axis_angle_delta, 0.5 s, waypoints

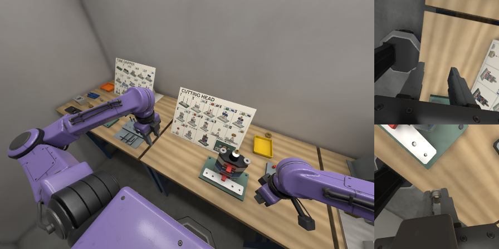R 354 -145 127, 1 0 -100, 82 -58 1, 17. L 335 335 200, 0 0 -100, 100 0 0, 42. Base. Camera 119 39 651, 59 33 -73, 49 -87 0

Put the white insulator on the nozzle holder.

right position: 5.2 9.4 13.0; rotation: -0.36 0.92 0.13 0.4; gripper: 0.0
left position: 0.0 0.0 0.0
base: 0.0 0.0 0.0
